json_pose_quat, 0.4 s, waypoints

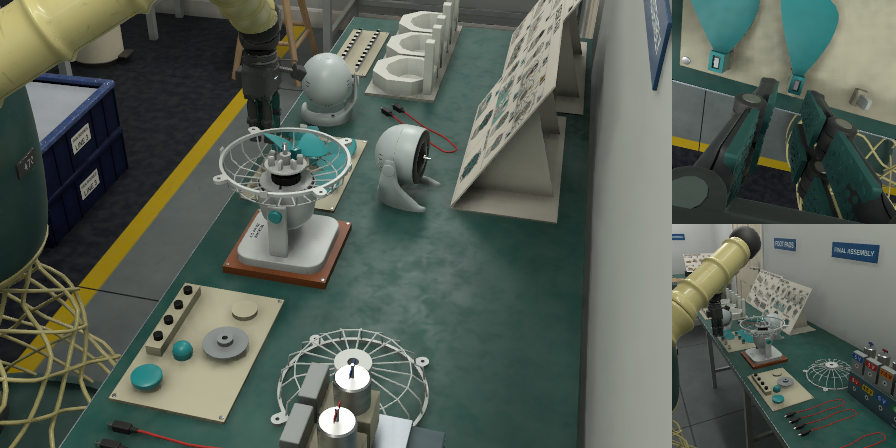R 494 385 52, 0 0 -100, -12 -99 0, 22. Base. Camera 858 -1042 844, -13 81 -57, 99 15 -1
{"arm": {"position": [0.494, 0.385, 0.052], "rotation": [0.001, 0.998, -0.060, 0.000], "gripper": 0.022}, "base": [0.000, 0.000, 0.000]}

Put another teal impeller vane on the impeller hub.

{"arm": {"position": [0.494, 0.381, 0.035]}}
